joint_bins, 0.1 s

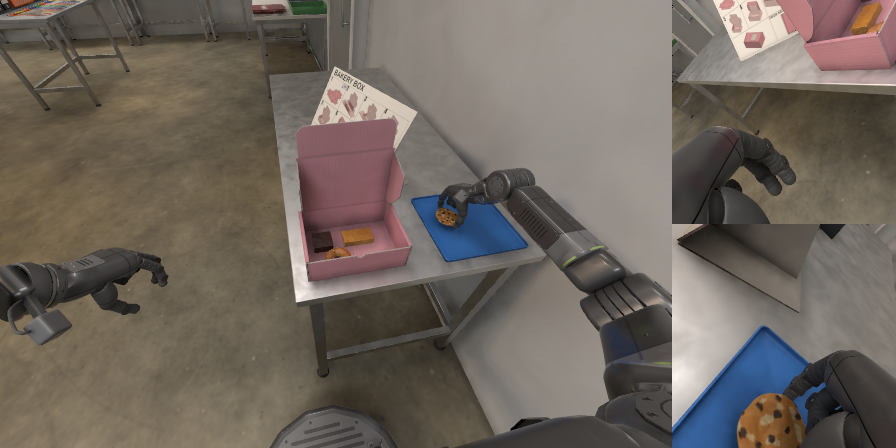R joints 37 52 -29 71 60 -54 -5, 559 -462 830, 0 0 -100, 100 9 0, 45, tips 15 8 125, 15 89 126, 6 45 63, -10 43 56, -22 42 51. L joints 43 83 -50 128 73 -46 12, 387 269 952, 7 -5 -100, -81 57 -8, 41, tips 15 -19 125, 24 -75 125, 6 -75 126, -10 -40 66, -21 -40 59. Torso joints 311. Base. Head -12 46. Camera 83 -17 1402, 66 -14 -74, -21 -98 1

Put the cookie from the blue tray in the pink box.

129 130 129 132 128 124 130 79 128 128 128 128 128 128 128 128 128 128 128 128 128 128 128 128 128 128 128 128 128 128 110 128 128 128 128 128 128 128 128 128 128 128 128 128 128 128 128 128 128 128 128 128
